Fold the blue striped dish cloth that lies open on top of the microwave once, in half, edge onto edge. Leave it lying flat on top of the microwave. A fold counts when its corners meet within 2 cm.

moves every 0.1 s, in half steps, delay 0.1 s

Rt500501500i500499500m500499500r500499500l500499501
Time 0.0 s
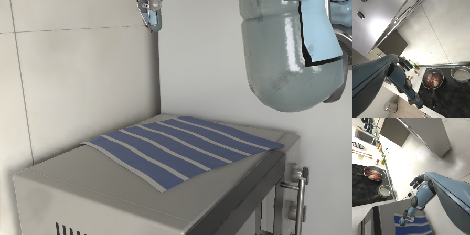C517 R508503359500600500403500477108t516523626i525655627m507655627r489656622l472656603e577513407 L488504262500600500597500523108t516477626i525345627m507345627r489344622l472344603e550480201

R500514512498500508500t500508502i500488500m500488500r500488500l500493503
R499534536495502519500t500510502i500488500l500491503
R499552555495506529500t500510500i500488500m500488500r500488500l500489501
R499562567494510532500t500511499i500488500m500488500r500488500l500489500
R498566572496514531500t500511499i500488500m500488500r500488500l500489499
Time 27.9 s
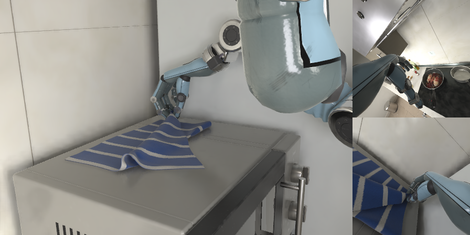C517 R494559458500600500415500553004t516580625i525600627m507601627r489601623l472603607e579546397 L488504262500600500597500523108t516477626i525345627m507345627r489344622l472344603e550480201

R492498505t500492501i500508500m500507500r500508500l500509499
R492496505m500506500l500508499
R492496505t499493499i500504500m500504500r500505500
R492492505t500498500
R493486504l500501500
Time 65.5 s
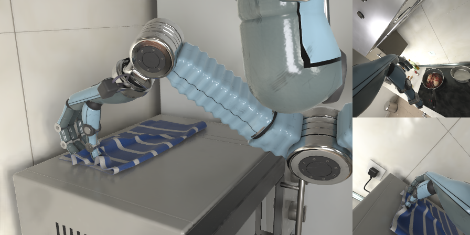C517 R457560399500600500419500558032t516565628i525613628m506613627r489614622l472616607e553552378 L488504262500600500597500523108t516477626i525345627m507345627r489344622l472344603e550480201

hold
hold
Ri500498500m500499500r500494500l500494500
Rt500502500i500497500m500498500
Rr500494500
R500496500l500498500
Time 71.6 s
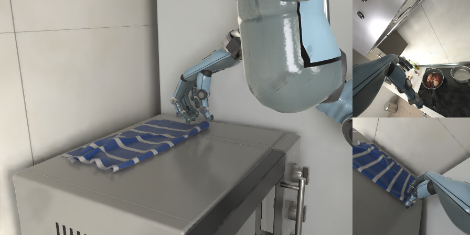C517 R509556441514598490419517557032t516565627i525613628m506614627r489614622l472617606e585549396 L488504262500600500597500523108t516477626i525345627m507345627r489344622l472344603e550480201

R488492515504508502500t500480501i500520500m500519500r500518500l501516500
R483490522506512501500i500514500r500514500l501510500
R481490526508514502500l500505500
R480494524508514502500m500502500
R481496523508514502500
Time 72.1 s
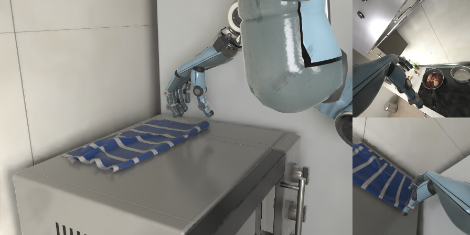C517 R505554446513599493424514564073t516544628i525634628m506633627r489634623l473635606e582547397 L488504262500600500597500523108t516477626i525345627m507345627r489344622l472344603e550480201

R483500525508512502500l500501500
R481504526508512502500
R481508523507514503500
R484512517507512503500
R490516511506510501500
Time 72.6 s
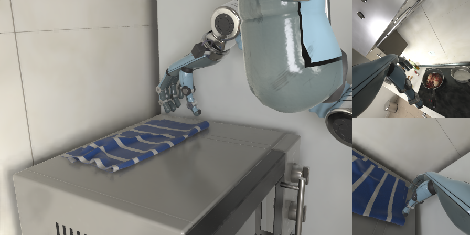C517 R499555454510599499434508575074t516544628i525634628m506634627r489635623l472638606e576546396 L488504262500600500597500523108t516477626i525345627m507345627r489344622l472344603e550480201

R496516505506508501500
R499516503506506501500
R500514500
R500512500
R502510499
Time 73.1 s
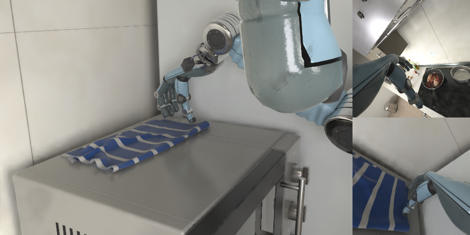C517 R498560455510600502438504579074t516544628i525634628m506634627r489635623l472638606e576548395 L488504262500600500597500523108t516477626i525345627m507345627r489344622l472344603e550480201

R502508499501500502500t500499500i500501500m500501500r500501500l500501500
hold
R503502498
hold
hold
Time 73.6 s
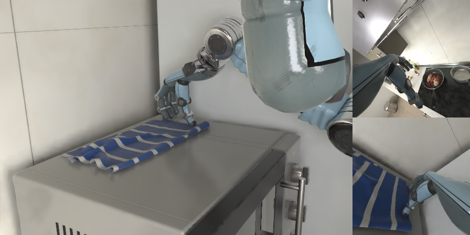C517 R498561455509600503438503579076t516543628i525635627m506635627r489636623l472639606e577549394 L488504262500600500597500523108t516477626i525345627m507345627r489344622l472344603e550480201

hold
R502500499499498498500t500498500i500502500m500502500r500502500l500501500
R503502498499496498500t500497499i500504500m500504500r500504500l500503500
R503502498499496498500i500504500
R505502497499496498500t500496499i500506500m500504500r500504500l500504500
R503502498500496500500i500505500m500502500
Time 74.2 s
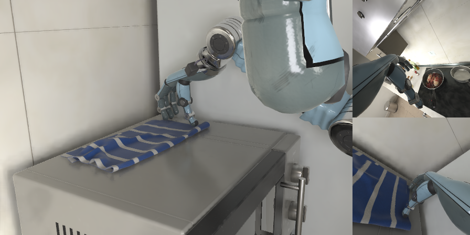C517 R499561455509600503436504577081t516541627i525638627m507639627r489639623l472642606e578549395 L488504262500600500597500523108t516477626i525345627m507345627r489344622l472344603e550480201

R504502500500496500500t500495500i500506500m500503500r500503500l500503500
hold
R503502498500496500500t500496500i500505500m500503500r500503500l500502500
R503502498l500502500
R505500497499498498500t500497501i501504500m500504500r500503500l501501501
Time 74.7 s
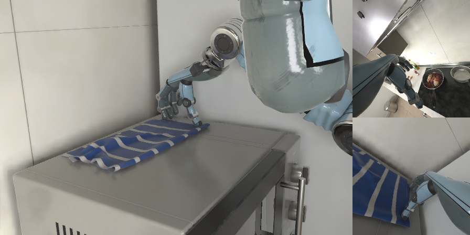C517 R500561454509600504434503575092t516535627i525645627m507642628r489643623l472646606e580550395 L488504262500600500597500523108t516477626i525345627m507345627r489344622l472344603e550480201

R503500498499498498500l501501501
R503500498500496500500l500502500
hold
Ri500499500
Ri500498500
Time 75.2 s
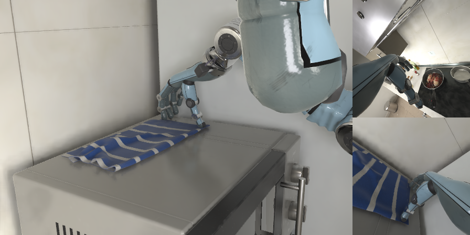C517 R501561454509600504432503573099t516532628i525649627m507646628r489646623l472649606e581550395 L488504262500600500597500523108t516477626i525345627m507345627r489344622l472344603e550480201

Ri500497500
hold
R502502499501500502500i500497501
R502504499503500505500
Ri499498501
R502502499t501499501i499500501m500502500r500503500l501501501
R502504499t501496498i500502500
